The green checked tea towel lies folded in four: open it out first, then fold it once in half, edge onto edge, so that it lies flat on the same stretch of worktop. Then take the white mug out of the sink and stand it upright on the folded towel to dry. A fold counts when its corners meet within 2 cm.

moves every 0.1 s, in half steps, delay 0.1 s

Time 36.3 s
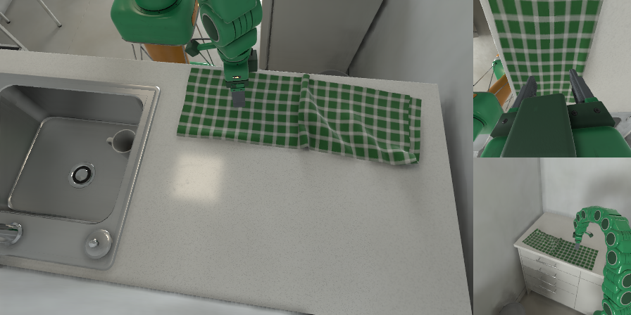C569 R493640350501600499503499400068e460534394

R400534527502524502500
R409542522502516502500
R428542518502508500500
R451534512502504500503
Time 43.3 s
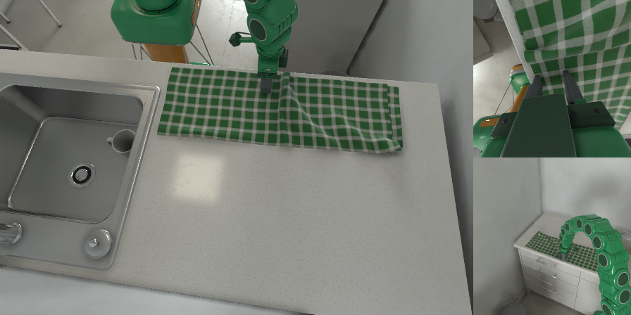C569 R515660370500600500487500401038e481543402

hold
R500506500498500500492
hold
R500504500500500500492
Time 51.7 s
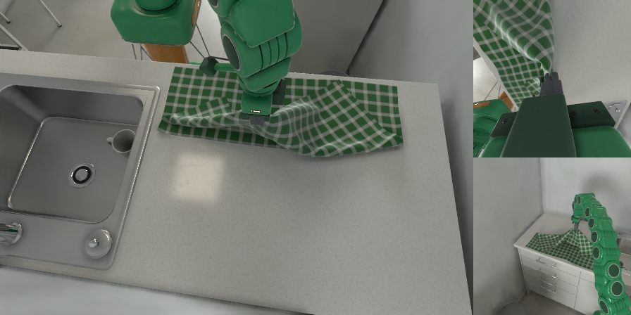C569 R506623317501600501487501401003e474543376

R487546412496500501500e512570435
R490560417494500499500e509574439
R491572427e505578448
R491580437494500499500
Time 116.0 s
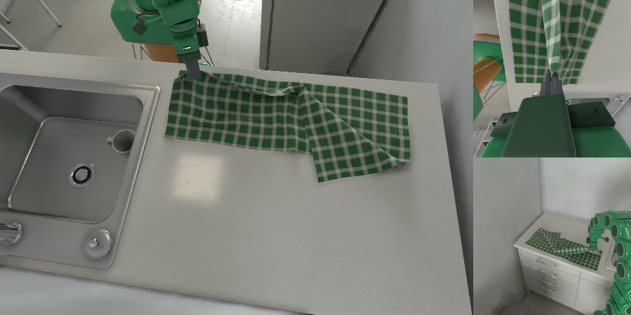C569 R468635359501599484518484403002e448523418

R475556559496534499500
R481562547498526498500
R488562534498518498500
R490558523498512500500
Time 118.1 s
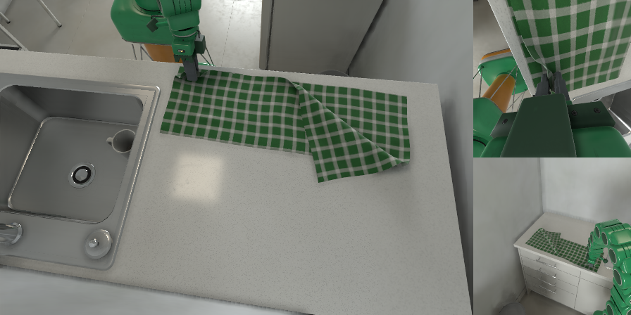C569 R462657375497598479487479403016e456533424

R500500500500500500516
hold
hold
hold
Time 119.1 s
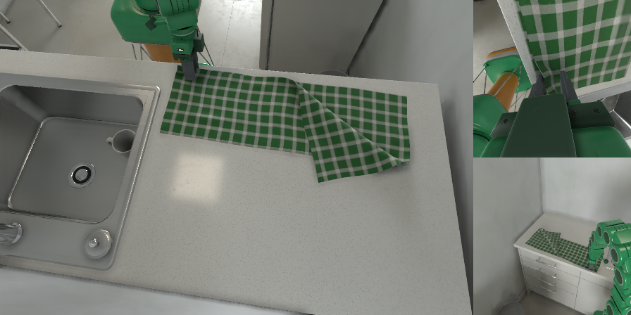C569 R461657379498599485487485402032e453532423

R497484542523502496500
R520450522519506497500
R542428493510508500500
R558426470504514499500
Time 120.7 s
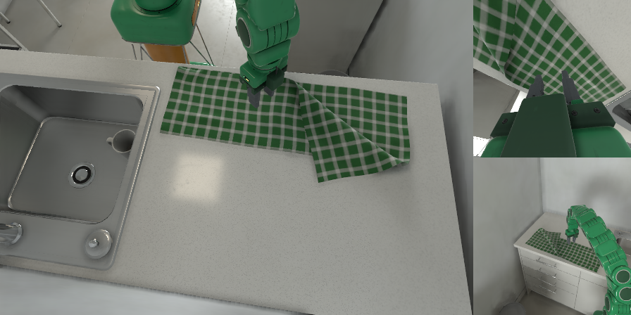C569 R512640342499600500422499438043e484540398

R571502431497534495500
R566502437497530495500
R563506442497528495500
R561508444497528495500
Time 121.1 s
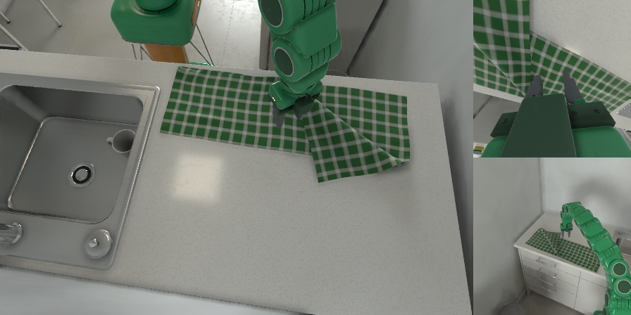C569 R526640328500600499409499458042e488551383

R561518442495526495503e532552445
R561528440494524497500e545556453
R557538441492524497500e551564462
R553544440491522496500e552570471
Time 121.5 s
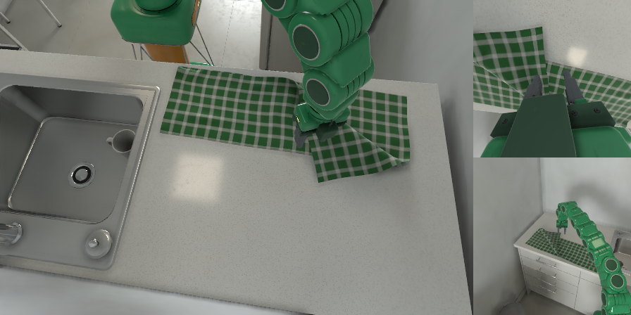C569 R539644315500600497403500477045e495563370

R544546449490518498500e544568479
R533540461490514498500
R520524477492508499500
hold
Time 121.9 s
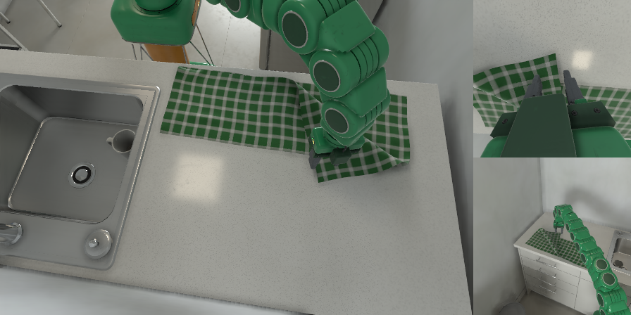C569 R547653305501600492401500489045e504579364

hold
R500500500
hold
R501512504
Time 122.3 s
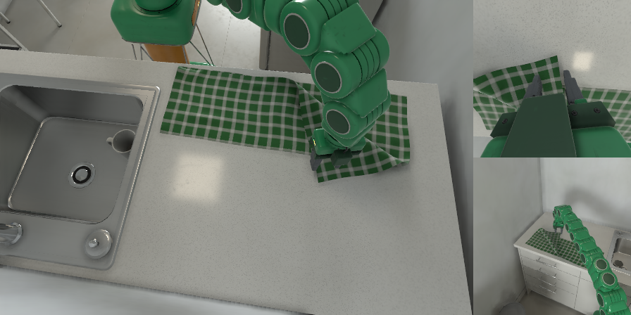C569 R548654305501600490401500489045e505580364

R503528509502500500500
R505530507
R504522503
R500512500
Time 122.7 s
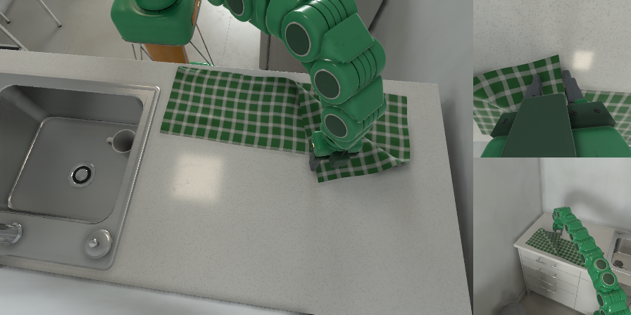C569 R548659306501600491401500489045e506581365

hold
hold
R502504500500500500492
R506504501500500500485
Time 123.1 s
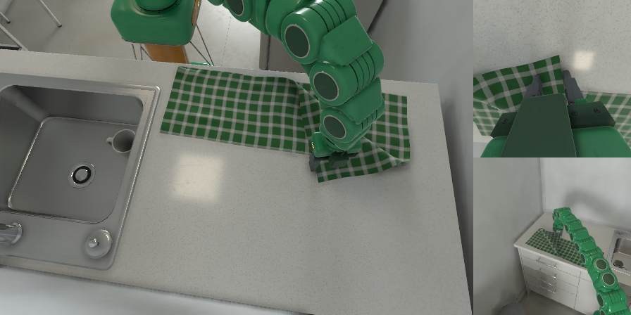C569 R548660306501600491401500489045e506581365

R508504501
R508504501500500502490
R508504501500500502490
R508504499500500500493
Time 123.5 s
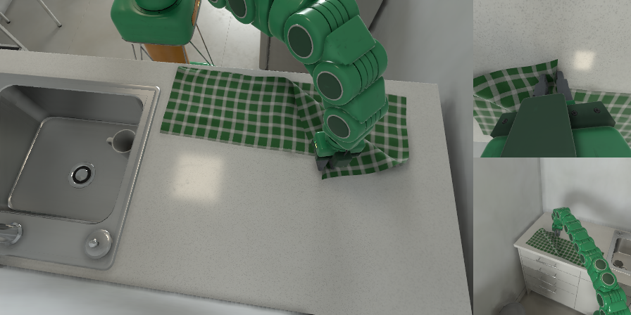C569 R550660306501600491401500489021e507583365

R510504502
R508504501500500500494
R510504502
R510504502500500502495
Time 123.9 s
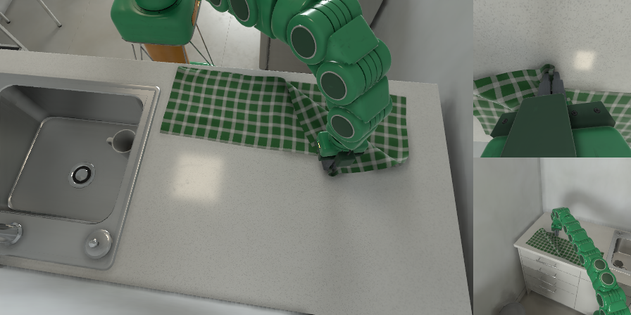C569 R552660307501600491401500489008e508584364

R510504502
R508504501
R506504503
R504504503
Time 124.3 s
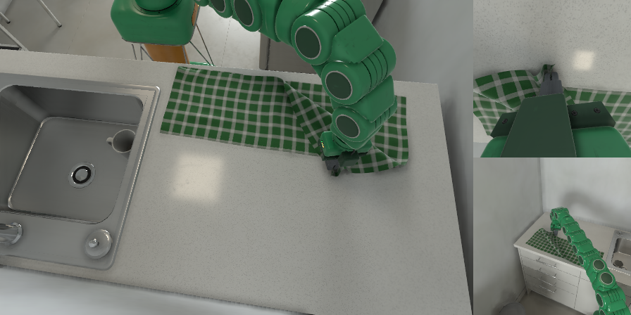C569 R553660307500600491401499489002e509587364

hold
hold
R505484505498498500500
R508460510498494502500
R516434515495488503500
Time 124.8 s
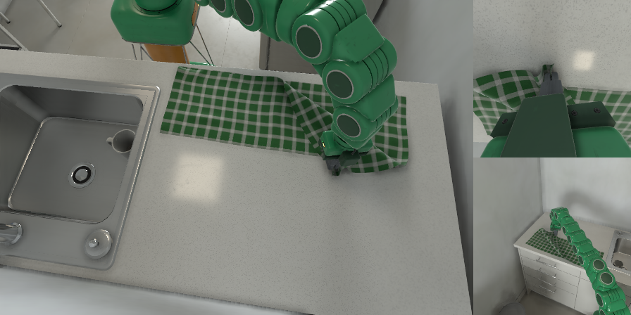C569 R554659307501600490401500488002e510586365

R525424521493482507500
R533428530490476508500e534484537
R536440535490470510500e544474550
R538454535488468512500e545472555
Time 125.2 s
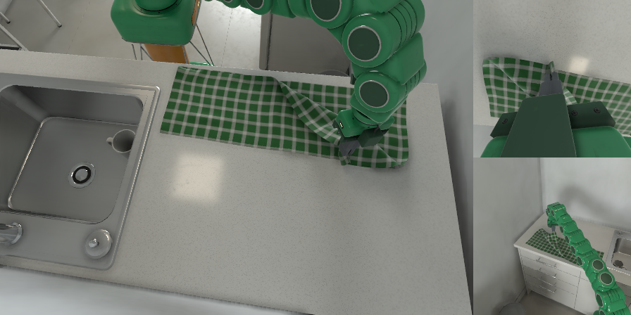C569 R559644312498599485403495476002e514581371

R542464538488468512500e539476554
R540474536488468512500e530480548
R542480538488468512500e526482545
R542484538488468510500
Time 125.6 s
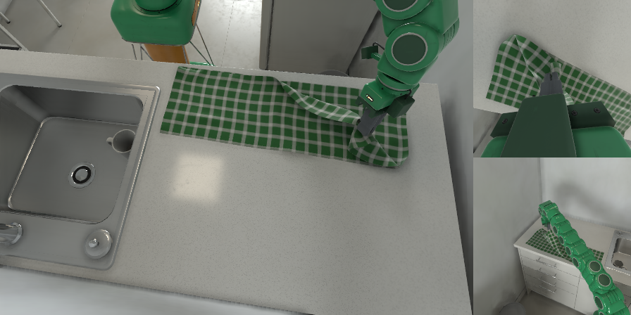C569 R568635319495597476413484454002e522575382

R542486536488468510500
R542490536488468510500
R542496538488468510500
R540500538486468510500
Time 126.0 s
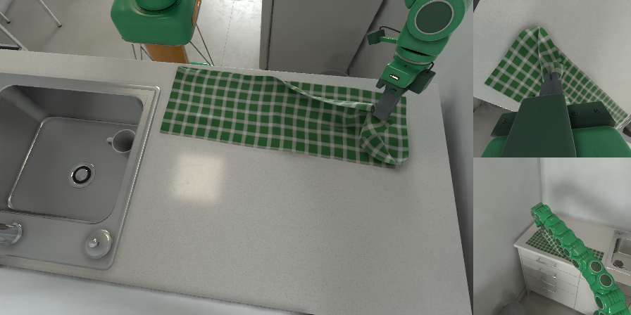C569 R577633327494594466428472436002e527572392

R540504538486468510500
R542510538488468510500
R542514538488468512500
R540518538488468512500
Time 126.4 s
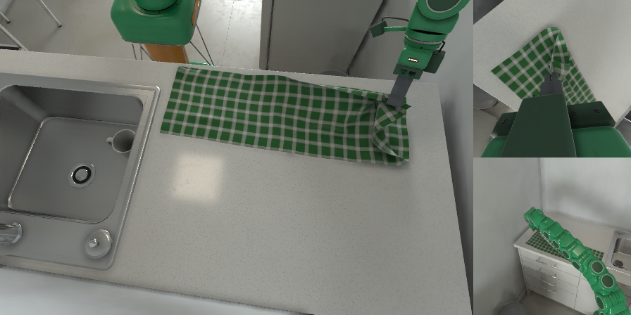C569 R586634335496589455448460424002e531570402

R540524536488468510500
R540538538488468510500
R540546536488468510500
R535554531490474508500
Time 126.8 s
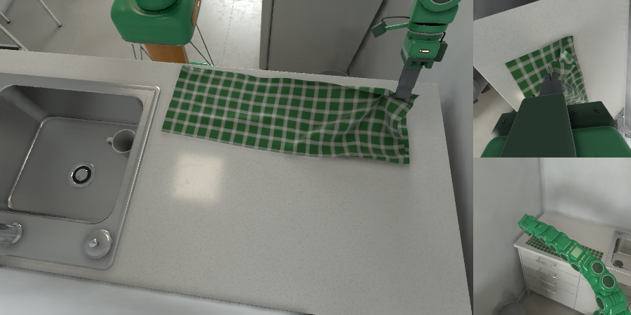C569 R595640343501585447471449419002e535573411

R526562523493480505500
R517558517495484503500
R512544512496490501500e503528507
R505524505
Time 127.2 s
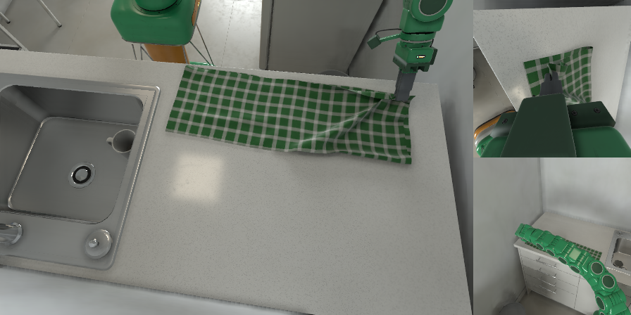C569 R601653349506581442487443419002e538580416

R502508502500498500500
hold
hold
hold
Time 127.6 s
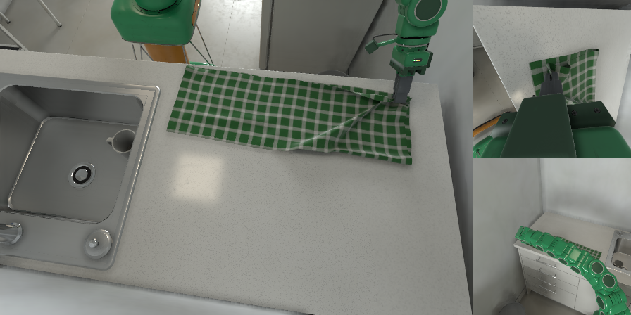C569 R602656349507581442489443419002e538582416

hold
hold
R498498498
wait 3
R499496496500500500511
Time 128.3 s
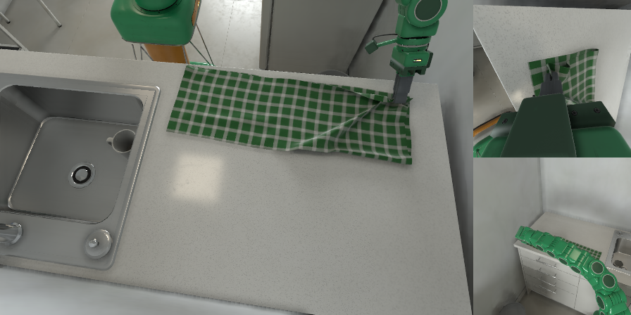C569 R602656349507581442489443419002e538582416

R500492490500500500522
R498492487
R497492491
R499494496
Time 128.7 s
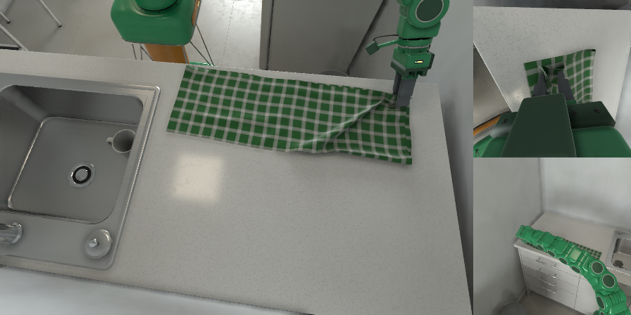C569 R601655347506581442489443419024e538582415

R502498500502500500500
R503500507506500499500
R506500513515498495500
R508502522524496492500
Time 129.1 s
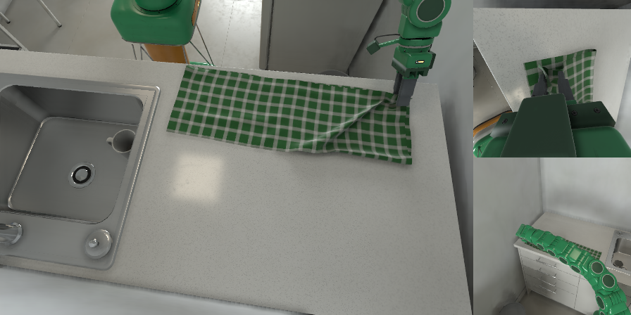C569 R602655348507583445489446417024e538581414

R509504530530498491500
R509502538530498491500
R509498542528498491500
R506488544526502492500
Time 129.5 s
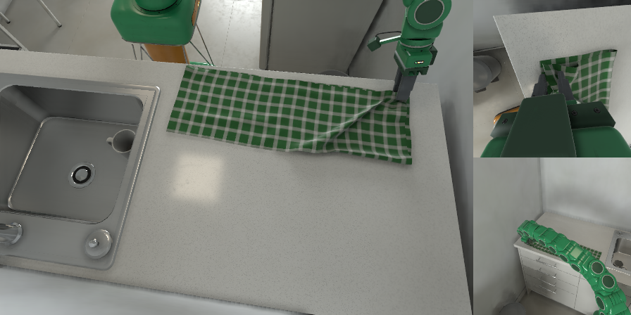C569 R604655355514592463487465407024e536577410

R503474539525508494504
R499458516525518496500
R493448495525526498505
R491456482519532495500
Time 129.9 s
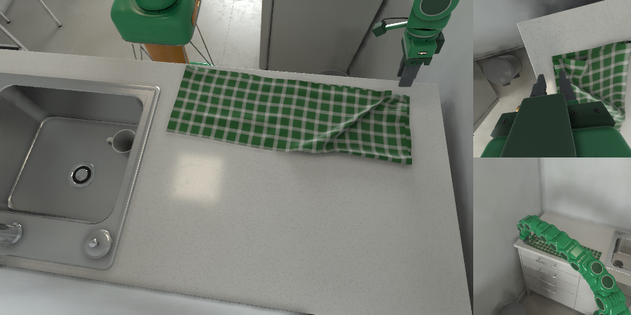C569 R604648361515597479477483404030e534572407

R492466476511536494500
R490482474503536492500
R496488475497536491503
R496490475495536491500
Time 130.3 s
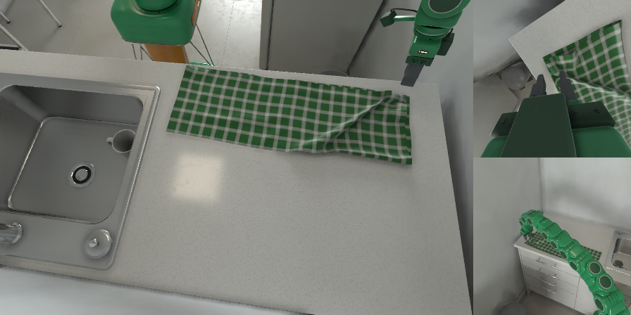C569 R603641356516597482453491412033e533571402

R496494477494536491500
R496498477492536490500
R498498477489536492500
R498498477487536492500
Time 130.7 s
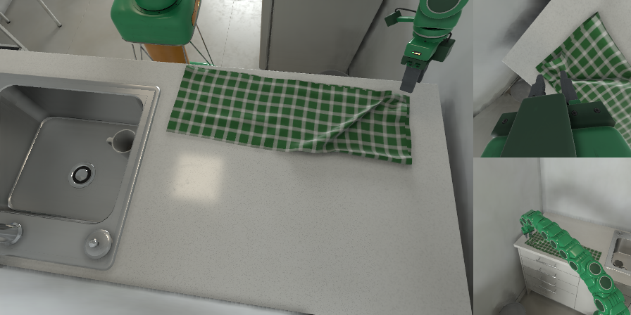C569 R602641351516595473430491429033e533569404

R498500477487536492503
R498502477490534490500
R498502477490534490500
R496502477489536492500
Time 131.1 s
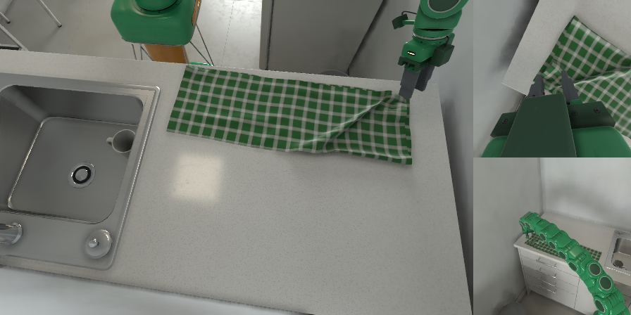C569 R601641346513591461413492451036e534570407

R496504479489536492500
R498502477487536492500
R499502473487536492503
R499506471490534490500
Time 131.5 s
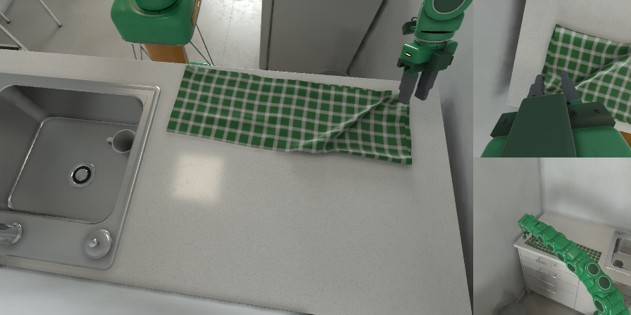C569 R601642341506587450403494478036e538574408

R495514471490534490500
R494520466489534492500e522562488
R498522463489532492500
R498534465493524495500
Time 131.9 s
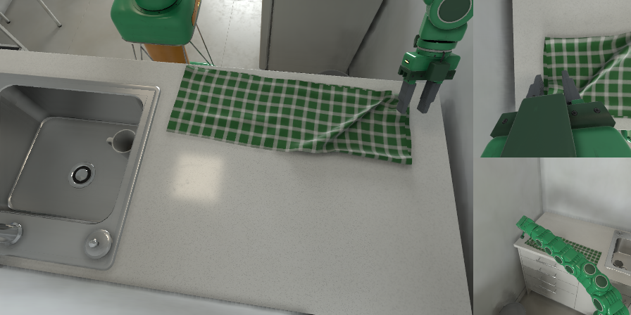C569 R600644333498582443400500504039e542584407

R499534471494514497500
R499526484
R499508494
hold
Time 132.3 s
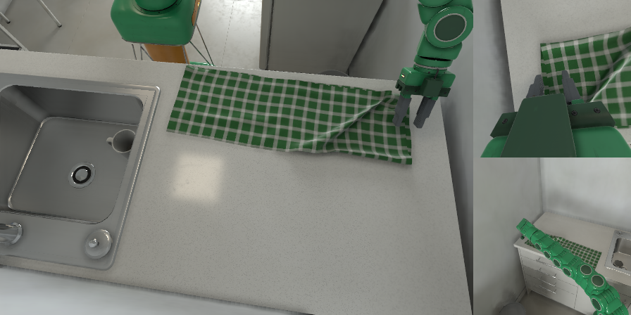C569 R600651329494581442401502513039e546596404

hold
R500510500
R502524500
R502528500498500500500
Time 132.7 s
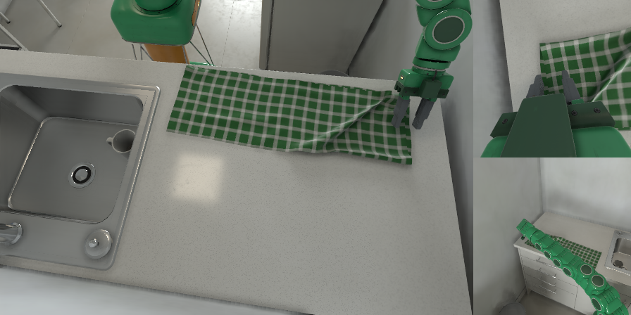C569 R600652329494581441401502513039e546596403

R502524500
R500520500
R500516502
R500508502
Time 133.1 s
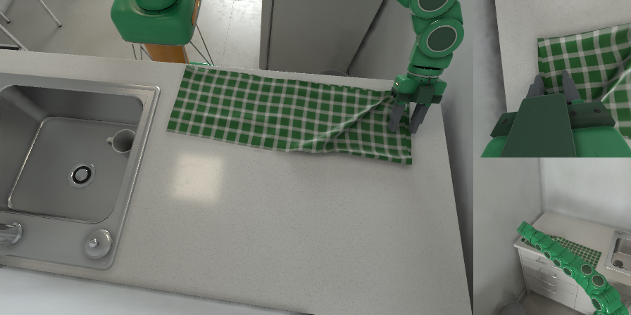C569 R600658328494580441401502513039e546598403

hold
hold
R500504502
hold
R502506500
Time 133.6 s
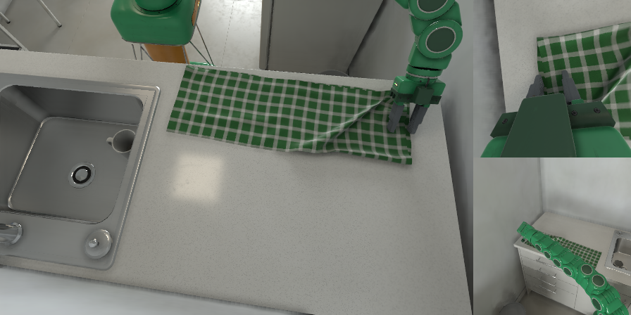C569 R600658328494580440401502513039e546598403

hold
hold
hold
R496506501502500498492
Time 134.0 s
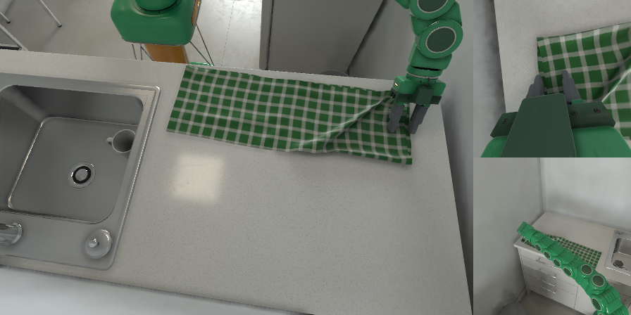C569 R600658328494580440401502513039e546598403

R491506503502500498490
R491504503500500500491
R492504501500500500490
R492504501500500500493
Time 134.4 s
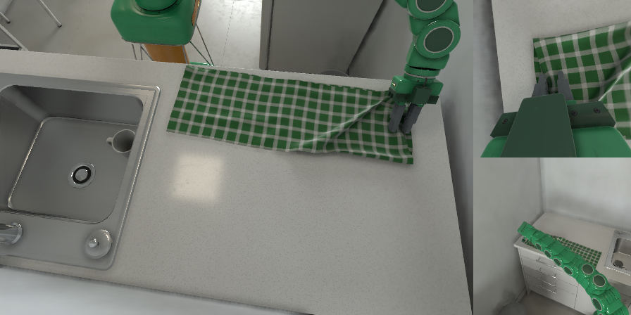C569 R598658329494580441401502513022e545595404

R492504501500500500491
R491504503
R489504502502500500495
R490504500502500500495
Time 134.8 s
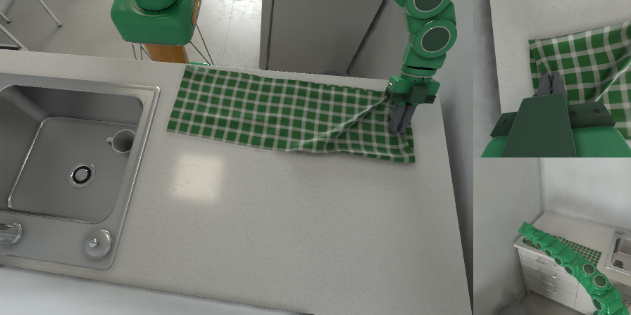C569 R597658329494580440401502513009e544592404

R490504500
hold
hold
hold
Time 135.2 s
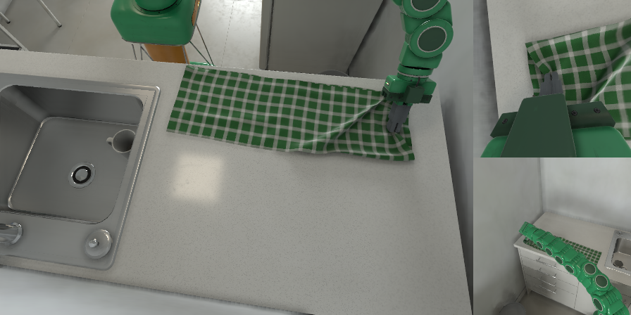C569 R595658329494580441401502513003e542590404

R502492498498500500500
R503480494496500499500
R510480488487500502500
R516488480479500502500
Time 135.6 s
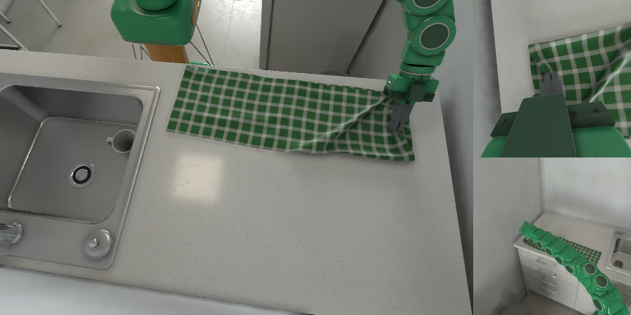C569 R595655328494579439401503513003e542589405

R518496479477502504500
R516496478477502502500
R513504484480500500500
R506510489486500501500
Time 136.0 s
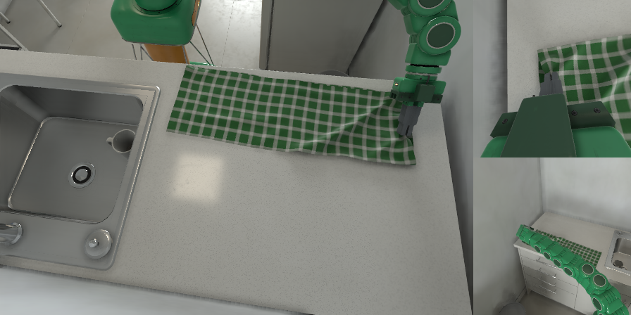C569 R599654324492568427401503513003e546598407

R505506495
hold
hold
hold
hold
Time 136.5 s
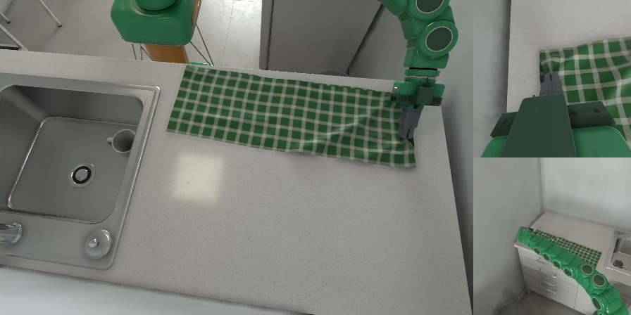C569 R600656323491564424401503513003e547602407

R504492499
R511484498500500500517
R513488498
R513494498498500500540
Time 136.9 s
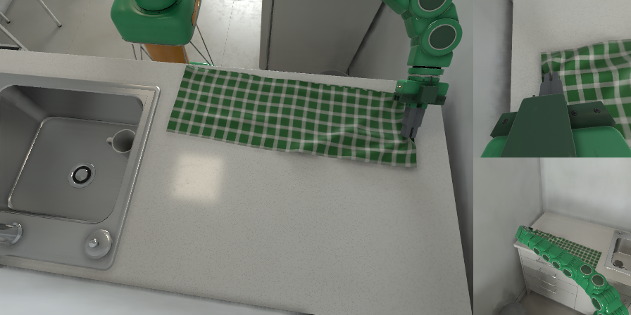C569 R601654323491565424401503513011e548603407

R513500498498500500527
R511504498
R507500497e508528501
R504494503e504512503
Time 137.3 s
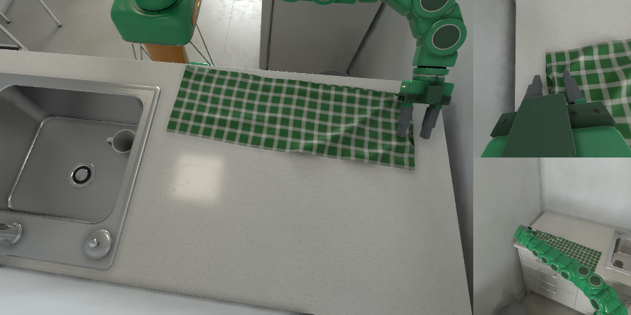C569 R604654322492564424401503513045e551609408

R500482512500500502500
R500466520500498502500
R499456528504494503503
R494452532508490503500
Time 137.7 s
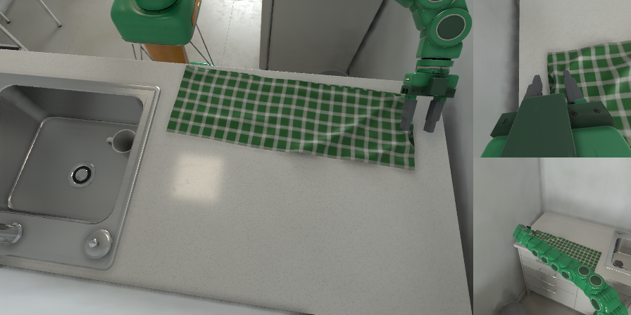C569 R604649325492564424401502512045e551606409

R490460531513484506500e467418504
R485472526517476509500e458422495
R486484522521472510504
R481488517521472510500
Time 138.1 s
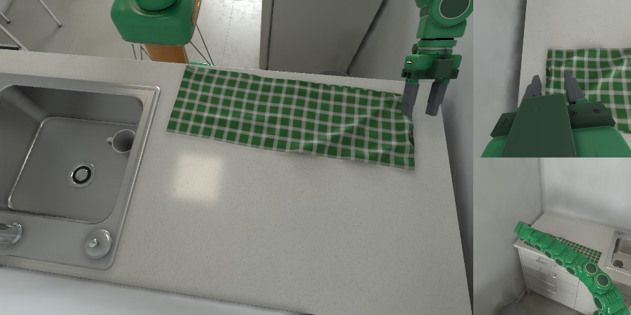C569 R602641331499571429400496497052e544589411

R483492517521472510500
R481492515521472510500
R481494515521472510505
R483494513521472510500
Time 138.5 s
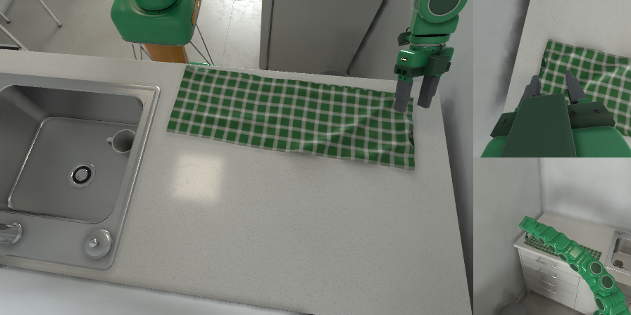C569 R598640335507581441404491475057e536575409

R482496511521472510500
R481498513521472510500
R480496511520472512505
R481496513520472512500
